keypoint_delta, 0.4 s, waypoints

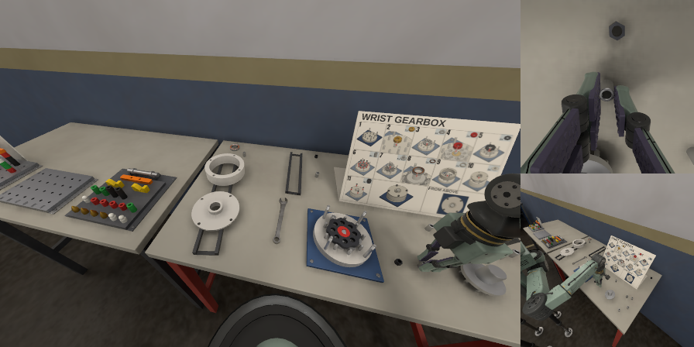R 418 452 176, 0 100 0, 2 0 100, 12. Base. Head 12 42. Camera 487, 0 67 74, 100 0 0

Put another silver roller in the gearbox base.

R499497501500500512500500488 B500500500 E501500
